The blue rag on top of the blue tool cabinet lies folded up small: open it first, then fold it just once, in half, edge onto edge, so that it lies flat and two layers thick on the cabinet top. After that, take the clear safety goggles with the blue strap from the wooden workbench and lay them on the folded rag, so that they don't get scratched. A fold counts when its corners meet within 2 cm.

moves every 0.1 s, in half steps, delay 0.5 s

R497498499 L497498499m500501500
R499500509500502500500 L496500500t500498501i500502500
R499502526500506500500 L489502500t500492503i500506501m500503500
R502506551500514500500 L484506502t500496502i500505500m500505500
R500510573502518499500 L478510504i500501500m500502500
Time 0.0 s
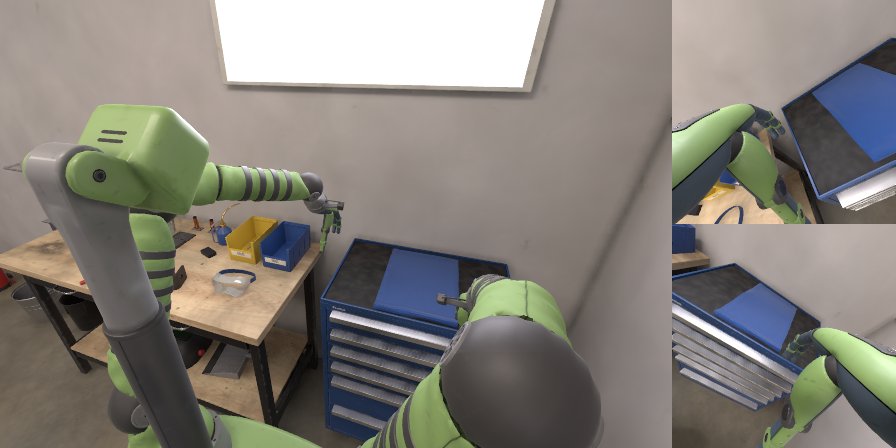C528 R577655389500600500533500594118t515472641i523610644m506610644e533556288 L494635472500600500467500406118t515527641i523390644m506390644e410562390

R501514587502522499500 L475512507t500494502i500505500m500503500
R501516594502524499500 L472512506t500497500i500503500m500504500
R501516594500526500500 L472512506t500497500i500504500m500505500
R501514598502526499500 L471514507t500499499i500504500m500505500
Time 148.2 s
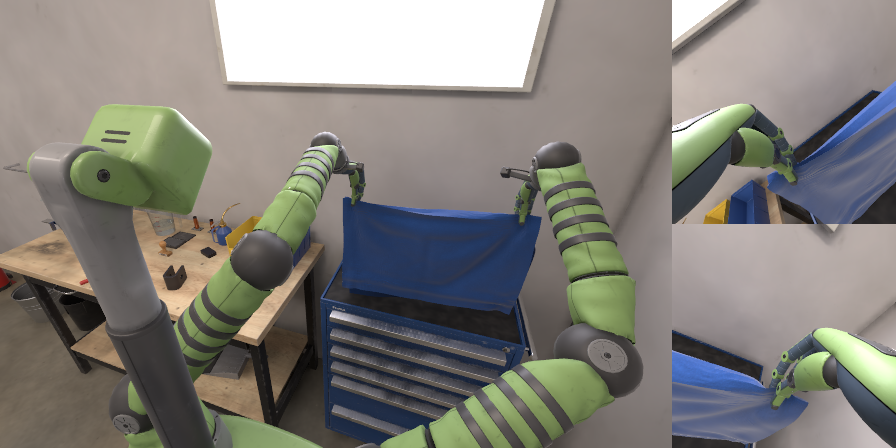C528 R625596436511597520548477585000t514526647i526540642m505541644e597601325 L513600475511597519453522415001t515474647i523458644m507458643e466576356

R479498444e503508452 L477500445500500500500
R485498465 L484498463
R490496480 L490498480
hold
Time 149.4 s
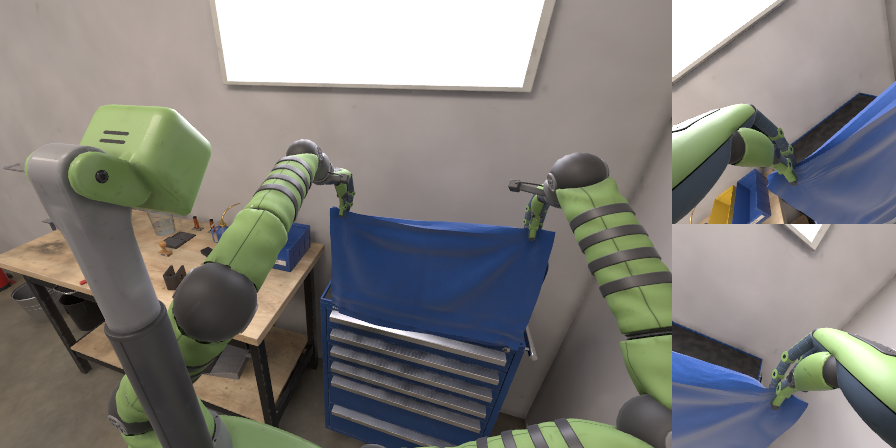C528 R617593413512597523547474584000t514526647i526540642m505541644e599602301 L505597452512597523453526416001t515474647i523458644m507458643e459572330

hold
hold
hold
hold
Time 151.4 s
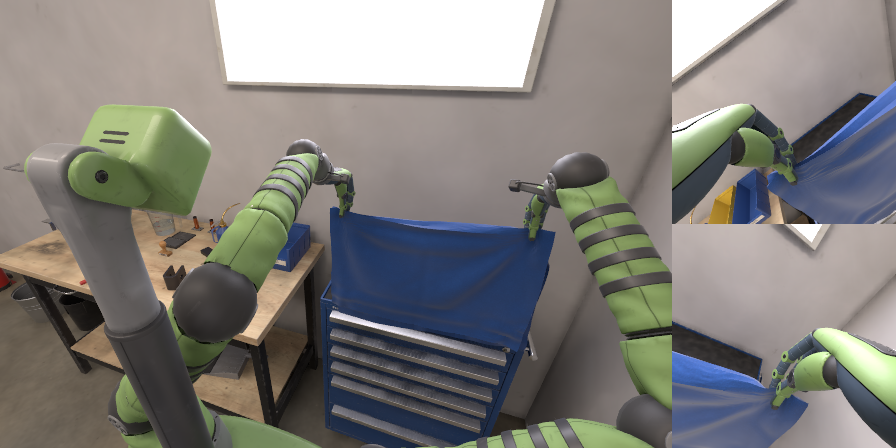C528 R617593413512597523547474584000t514526647i526540642m505541644e599602301 L505597452512597523453526416001t515474647i523458644m507458643e459572330

hold
hold
hold
hold
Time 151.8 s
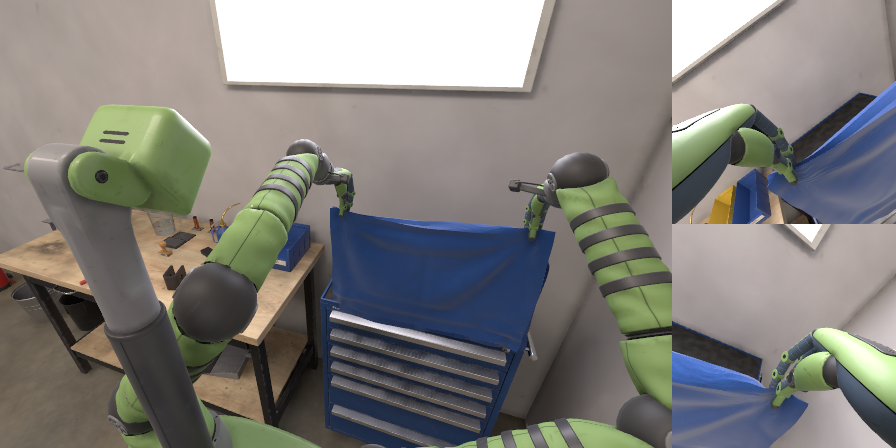C528 R617593413512597523547474584000t514526647i526540642m505541644e599602301 L505597452512597523453526416001t515474647i523458644m507458643e459572330

hold
hold
hold
hold
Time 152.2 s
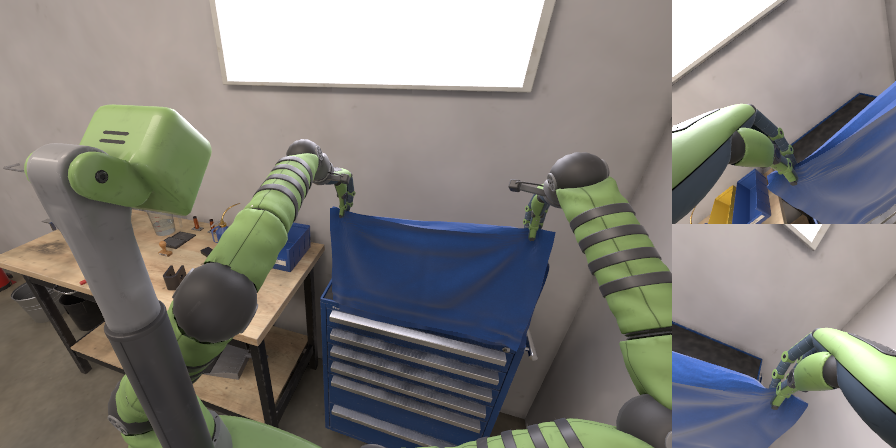C528 R617593413512597523547474584000t514526647i526540642m505541644e599602301 L505597452512597523453526416001t515474647i523458644m507458643e459572330

hold
hold
hold
hold
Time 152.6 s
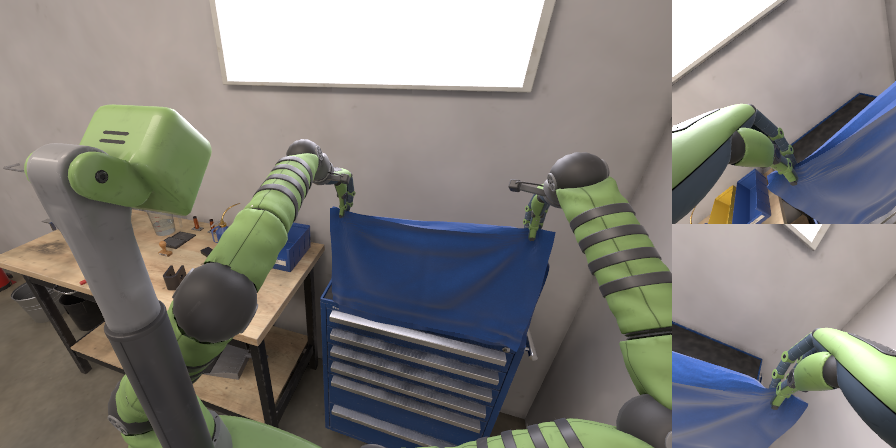C528 R617593413512597523547474584000t514526647i526540642m505541644e599602301 L505597452512597523453526416001t515474647i523458644m507458643e459572330

Le509508501
Le526520501
Le541532501
Le552540502
Le555544505
R496504495 L495504498e550544502
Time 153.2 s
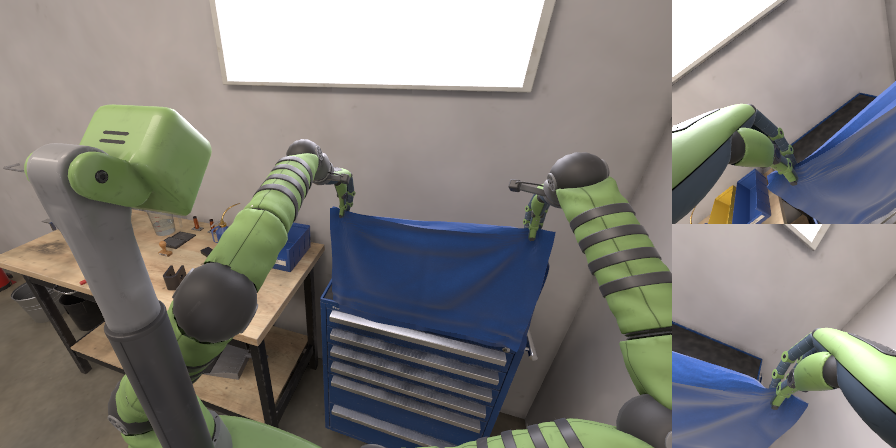C528 R617593413512597523547474584000t514526647i526540642m505541644e599602301 L505597452512597523453526416001t515474647i523458644m507458643e459572330

R495518491501500497500 L495516491e533534492
R492542486 L492534486502500499500e519526478
R490568480503500497500 L490558478504500499500e509520462
R490594478504500499500 L490580478e508522454
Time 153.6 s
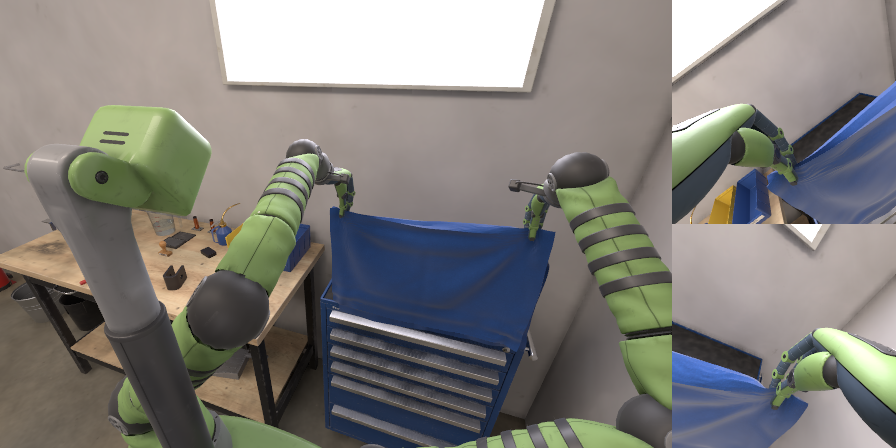C528 R617593413512597523547474584000t514526647i526540642m505541644e599602301 L505597452512597523453526416001t515474647i523458644m507458643e466578330

R493614481506500498500 L491602482503500497500e508522454
R494626489 L493616492505500496500e510522464
R496634500506500498500 L496624500e512522474
R502628516 L500622517506500498500e507510497
